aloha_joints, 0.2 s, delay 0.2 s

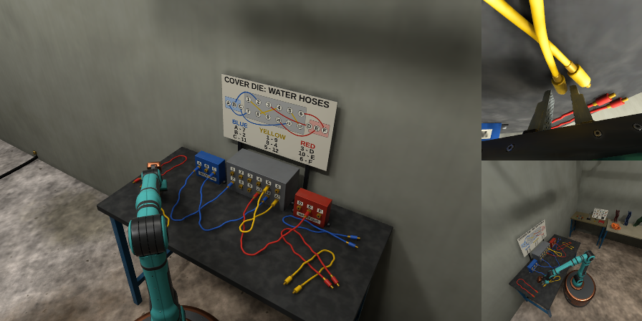R joints -26 -10 122 -4 33 7, 601 251 25, 53 21 -82, -37 93 0, 27. Base. Camera -718 -495 1220, 80 19 -57, 22 -97 0
[-0.450, -0.176, 2.130, -0.073, 0.580, 0.123, 0.24, 0.000, 0.000, 0.000]

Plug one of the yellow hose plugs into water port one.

[-0.456, -0.196, 2.163, -0.083, 0.567, 0.138, 0.24, 0.000, 0.000, 0.000]
